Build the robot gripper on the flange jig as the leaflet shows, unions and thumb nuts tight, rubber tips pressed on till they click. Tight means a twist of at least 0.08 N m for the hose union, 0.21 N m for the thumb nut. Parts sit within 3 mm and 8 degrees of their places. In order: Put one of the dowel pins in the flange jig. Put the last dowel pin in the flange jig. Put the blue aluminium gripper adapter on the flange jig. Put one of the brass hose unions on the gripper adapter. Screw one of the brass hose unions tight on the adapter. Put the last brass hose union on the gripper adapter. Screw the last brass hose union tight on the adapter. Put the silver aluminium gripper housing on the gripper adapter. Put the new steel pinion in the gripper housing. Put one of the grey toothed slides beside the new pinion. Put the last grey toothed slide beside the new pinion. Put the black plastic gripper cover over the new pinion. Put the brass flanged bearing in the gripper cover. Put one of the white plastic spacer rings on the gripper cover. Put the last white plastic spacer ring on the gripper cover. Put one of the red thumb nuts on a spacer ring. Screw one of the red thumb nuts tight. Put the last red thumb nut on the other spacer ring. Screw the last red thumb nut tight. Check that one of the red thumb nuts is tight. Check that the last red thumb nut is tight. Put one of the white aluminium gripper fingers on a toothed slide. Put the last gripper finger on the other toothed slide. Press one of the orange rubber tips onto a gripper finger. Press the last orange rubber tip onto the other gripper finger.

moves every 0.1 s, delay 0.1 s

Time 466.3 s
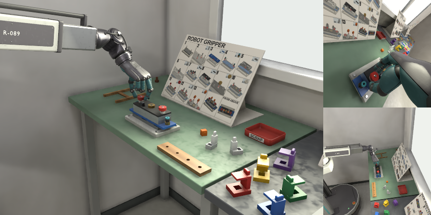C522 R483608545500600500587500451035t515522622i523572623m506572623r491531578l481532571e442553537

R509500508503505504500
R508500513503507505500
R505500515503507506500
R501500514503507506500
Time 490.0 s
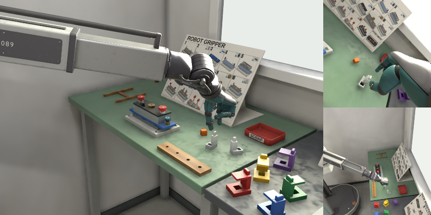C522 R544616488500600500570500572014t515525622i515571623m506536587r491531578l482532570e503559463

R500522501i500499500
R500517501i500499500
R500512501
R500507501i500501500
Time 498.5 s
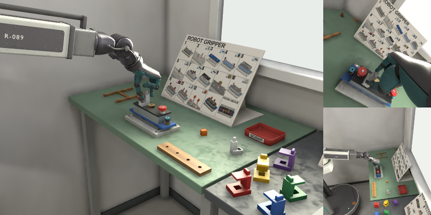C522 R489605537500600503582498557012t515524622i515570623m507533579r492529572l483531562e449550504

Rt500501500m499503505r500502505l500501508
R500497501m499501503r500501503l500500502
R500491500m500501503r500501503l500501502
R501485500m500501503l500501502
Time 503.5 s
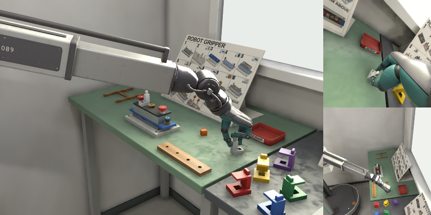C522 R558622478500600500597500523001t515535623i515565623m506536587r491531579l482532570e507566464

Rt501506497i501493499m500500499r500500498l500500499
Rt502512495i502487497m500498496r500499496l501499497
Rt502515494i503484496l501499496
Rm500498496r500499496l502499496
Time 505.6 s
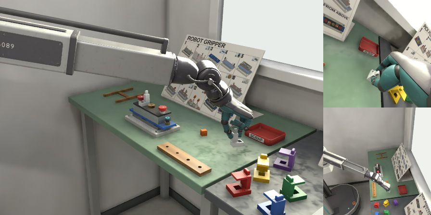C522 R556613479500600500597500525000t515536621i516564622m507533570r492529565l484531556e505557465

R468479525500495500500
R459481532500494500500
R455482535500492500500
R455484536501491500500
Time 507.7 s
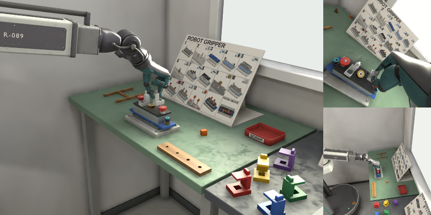C522 R497600525503600501581497559000t516536621i516564622m507533570r492529565l483531556e454547494

R502504500
R502503500
R501503500
R501503500
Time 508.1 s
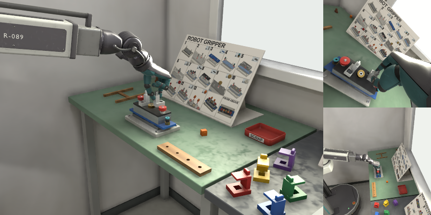C522 R498602525502600502581498559000t516536621i516564622m507533570r492529565l483531556e455548493

hold
R501502501
hold
Rt501513495i502487497
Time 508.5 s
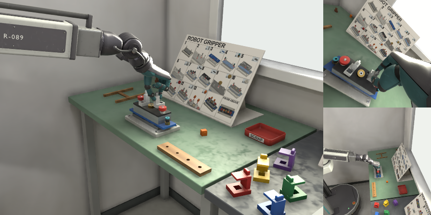C522 R498603525502600502581498559000t516538621i516561622m507533570r492529564l484531557e455548493

R500500500
hold
Rt501511496
Rt501513496i502486496
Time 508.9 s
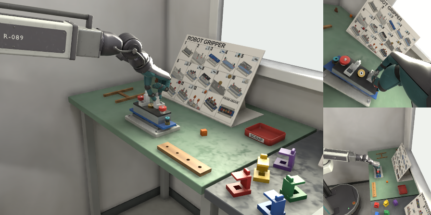C522 R498603525502600502581498559000t516538621i516561622m507533570r492529564l484531557e455548493

hold
hold
hold
R500504501t501516494
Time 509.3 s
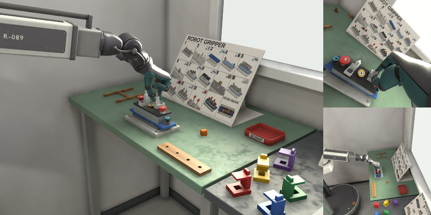C522 R498603525502600502581498559000t515537622i516562622m507533570r492529564l483531557e455548493

R500507501
R500506502
R499504502
hold
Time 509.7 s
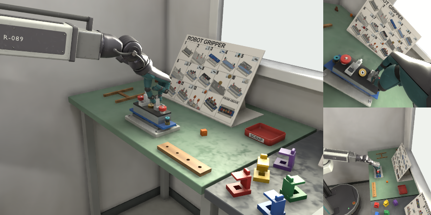C522 R498605525502600502581498559000t515536622i516563622m507533570r492529564l483531557e455550494

hold
Rt504516494
hold
Rt503512495i502487497
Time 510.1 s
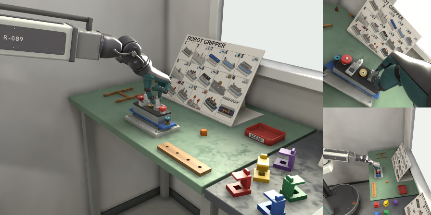C522 R497605525502600502581497558000t515536622i516564622m507533570r492529564l483531557e455550494

Rt500504498i500496499
Rt499500500i500501500r500500501
Rt499499500r500500501
Rt500499500r500500499
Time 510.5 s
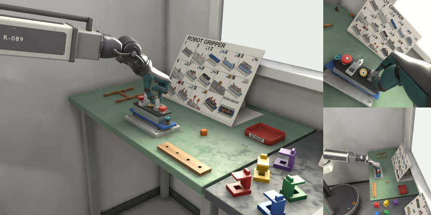C522 R497605525502600502581498559000t514535622i515566623m507533570r493529564l483531557e455550494

Rt500499500i500501500r500500499
Rt500497500i500503500
Rt501491500i500507500m500500504r499500503l500499503
Rt501491500m500501506r499499505l499500505
Ri500503501m499502511r499501508l499501509
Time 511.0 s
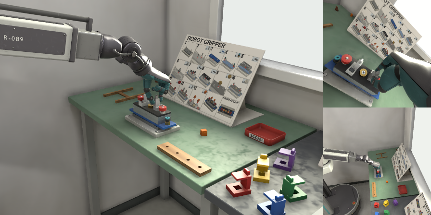C522 R497605525502600502581498559008t515529622i515571623m507533573r492528566l483531558e455551494

R501499501t500498500i499499501m499502507l500501508
R501494501m500503505l500501505
R501488500i500498500m500501503r500501503
R501483500m500501503r500501503l500501502
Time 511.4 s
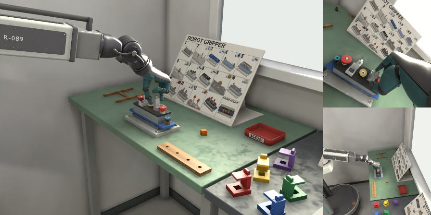C522 R498602525502600502581497559013t515525622i515571623m506536582r492530574l482532566e455548494

R500483500l500501502
R500489501m500500504r500501502l500501504
Rm500500503l500500503
Rl500500501
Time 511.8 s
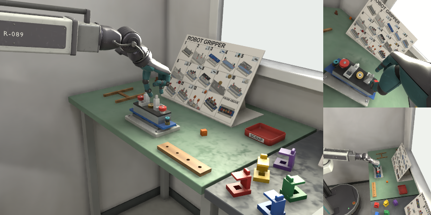C522 R497597525502600502581498559013t515525622i515570623m506536586r492531577l482533569e455544494

R501501500l500500501
R502501499
R511503496499501500500t500499500i500501500
R521505493499503500500
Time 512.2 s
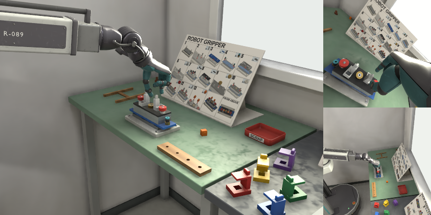C522 R499598524502600501581498558013t515525622i515570623m506536587r492531578l481532570e456545493

R532507489500507501500
R539508485500510501500
R546510483499513500500
R550511482499515500500
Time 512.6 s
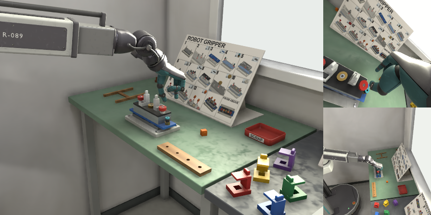C522 R515602518500600501589499546014t515524622i515571623m506536587r492531578l481532570e470548492

R548512483499515500500
R544514485499513500500
R537516488499510500500
R529517490499508499500
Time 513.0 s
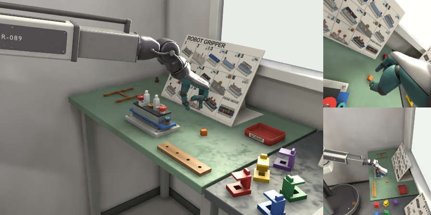C522 R534608511499600500596501529015t515524622i515571623m506536587r492531578l481532570e486553491

R517520493500506499500
R507520497
R503512500
hold
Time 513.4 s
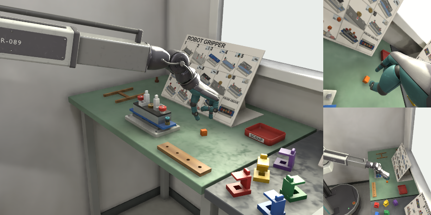C522 R539615509500600500597500524015t515524622i515571623m506536587r492531578l481532570e490559491

hold
hold
R500512501
R500523501
R500525501
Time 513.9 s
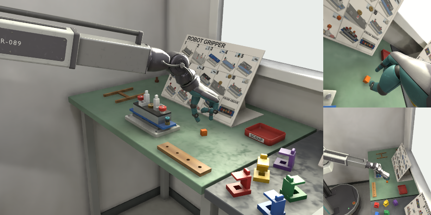C522 R539620509500600500597500524015t515524622i515571623m506536587r492531578l481532570e490563491

R500523501
R500518501
R500513500
R501507500
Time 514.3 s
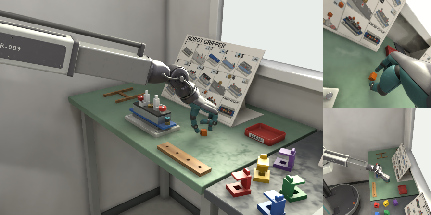C522 R538628509500600500597500524015t515524622i515571623m506536587r492531578l481532570e490570491

hold
R500500501
hold
hold
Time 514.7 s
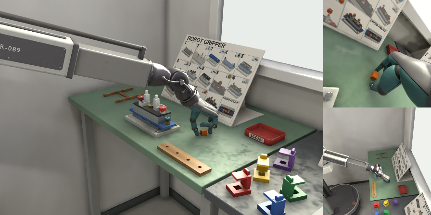C522 R539628509500600500597500524015t515524622i515571623m506536587r492531578l481532570e490571491

hold
Rt500505499i500493499
Rt500506500i500492499
hold
Rt500504500i500499500
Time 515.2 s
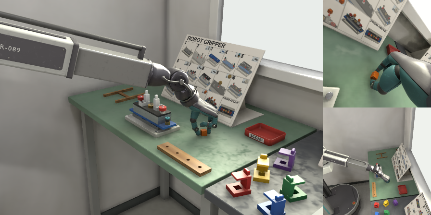C522 R539628509500600500597500524005t515529622i516564622m506536587r492531578l481532570e490571491

Rt500505500
Rt500505500i500499500
Rt500500499i500497500
Rt500504498l501500500
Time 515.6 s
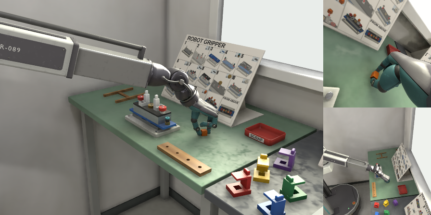C522 R539628509500600500597500524003t515532622i515565623m506536587r492531578l481532570e490571491

Rt501511496i501490498m500499497r500499497l501500498
Rt502518494i502484496m500498496r500499496l502499496
Rt502518494i503483496m500498496r500499496
R500497500t502518494i503481495m500498496r500499496l502499496
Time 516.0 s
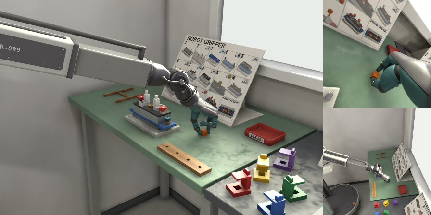C522 R539628509500600500597500524000t515534622i516563622m506534583r492530575l483531567e490571491

R500491500499499500500i503482495m500498496r500499496l501499496
R500486501i502484496m500499496r500499496l501499496
R501483501t503520492m500499496r500499496l501500496
R501487501m500499496r500499496l501500497
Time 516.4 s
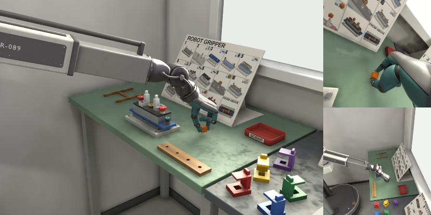C522 R539622509500600499597500525000t515532622i516561622m506532577r492529570l484530561e490566491

Rm501499496r500499496l501500497
R500498501m501499496r500499496l500500498
hold
R500500500m500500497r500500497l500501499
